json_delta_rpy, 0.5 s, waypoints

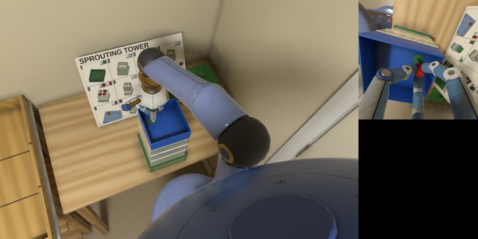R 409 68 252, 0 0 -100, 96 -29 0, 11, tips 0 -11 146, 13 7 146, -13 7 146. Base. Camera -35 242 1047, 42 -27 -86, -41 -91 9

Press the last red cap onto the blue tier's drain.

{"arm": {"position": {"x": -1.0, "y": 3.1, "z": -7.4}, "rotation": {"roll": 0.1, "pitch": -0.3, "yaw": -0.5}, "grip": 0.00, "thumb": {"thumb_x": 0.0, "thumb_y": 14.7, "thumb_z": -7.8}, "index": {"index_x": -19.1, "index_y": -11.3, "index_z": -13.0}, "middle": {"middle_x": 19.2, "middle_y": -10.6, "middle_z": -12.0}}}
